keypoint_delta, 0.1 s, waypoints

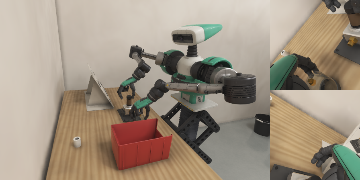R -38 375 932, 1 100 0, -100 1 -4, 55, tips 10 8 124, 24 79 126, 7 78 125, -10 40 66, -21 39 59. L 47 429 767, 1 100 0, 100 -1 -7, 47, tips 15 -16 124, 24 -78 125, 6 -77 125, -10 -43 56, -22 -42 51. Base. Camera 511, 1 33 94, 100 -4 0

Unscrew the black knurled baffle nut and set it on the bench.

R501500510483499500515499500t498510500i500500500r500500500l500500500 L500500501486500501514500498t501476495i499512498m501511498r500500500l501501500 B500500501
